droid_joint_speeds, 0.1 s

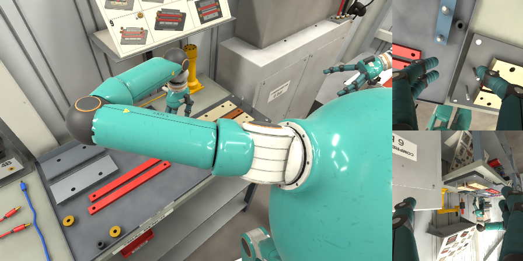R joints 13 58 27 119 110 -80 -138, 398 -284 151, 26 79 -56, -95 31 0, 126, tips 0 -75 146, 12 74 147, -12 74 147. L joints 78 90 -56 121 -87 84 -3, 420 317 99, 0 0 -100, 58 -81 0, 58, tips 0 38 145, 12 -37 146, -12 -37 146. Torso joints 416. Base. Camera -146 431 683, 64 -20 -74, -29 -96 0

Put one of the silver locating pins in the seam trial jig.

[0.00, 0.00, 0.00, 0.00, 0.00, 0.00, 0.00, 0.00, 0.000, 0.000, 0.000, 0.000, 0.000, 0.000, 0.000, 0.000, 0.000, -0.16, 0.18, 0.01, -0.20, 0.03, -0.15, -0.97, 0.54, 0.000, 0.000, 0.000, 0.000, 0.000, 0.000, 0.000, 0.000, 0.000, 0.000, 0.000, 0.000, 0.00]
